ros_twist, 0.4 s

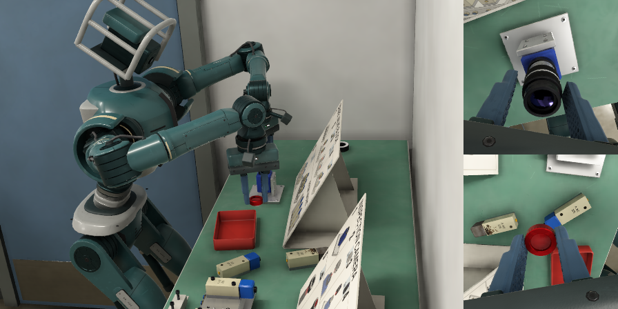R 455 -324 1052, 0 0 -100, -93 -36 0, 31. L 374 126 949, 0 0 -100, -46 -89 0, 49. Base. Camera 784 -1622 1740, -26 88 -40, 97 24 -9

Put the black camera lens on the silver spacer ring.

right_twist: {linear: {x: 0.000, y: 0.000, z: 0.000}, angular: {x: 0.00, y: 0.00, z: 0.00}}
right_gripper: {position: 0.021}
left_twist: {linear: {x: 0.001, y: 0.001, z: -0.001}, angular: {x: 0.01, y: 0.00, z: 2.24}}
left_gripper: {position: 0.049}
cmd_vel: {linear: {x: 0.000, y: 0.000}, angular: {z: 0.000}}
